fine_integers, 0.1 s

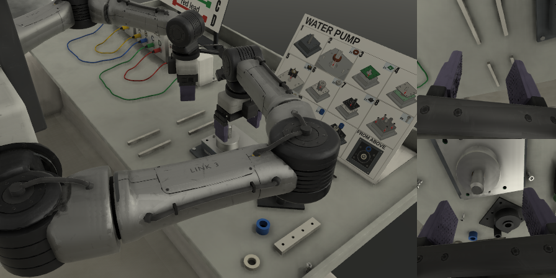R 536 -59 114, 0 0 -100, 100 -3 0, 88. L 520 139 126, 0 1 -100, -50 -87 0, 61. Base. Camera 31 -610 687, 47 62 -64, 80 -59 1
53555,-5914,11407,-22499,-21902,21,8791,52002,13893,12616,-30285,8139,66,6054,0,0,0

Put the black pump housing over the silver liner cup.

54776,-12053,10434,-23422,-20918,-2,8877,51993,13881,12610,-30284,8139,73,6054,0,-1,-1
